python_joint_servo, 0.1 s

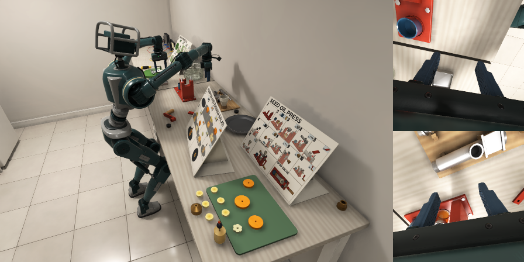R joints 119 10 -121 55 -52 88 56, 576 -99 162, 0 0 -100, -34 -94 0, 67. L joints 119 51 -89 119 118 -102 -30, 345 186 193, 0 0 -100, -98 20 0, 62. Torso joints 303. Base. Camera -256 -1481 785, 38 74 -55, 87 -49 -5
right.servo_j([2.078, 0.166, -2.118, 0.952, -0.910, 1.536, 0.980])
right.gripper.move(0.067)
left.servo_j([2.082, 0.888, -1.547, 2.077, 2.063, -1.774, -0.526])
left.gripper.move(0.062)
torso.move(0.303)
base.move(0.000, 0.000, 0.000)

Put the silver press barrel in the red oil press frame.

right.servo_j([2.074, 0.174, -2.142, 0.955, -0.901, 1.518, 1.125])
right.gripper.move(0.066)
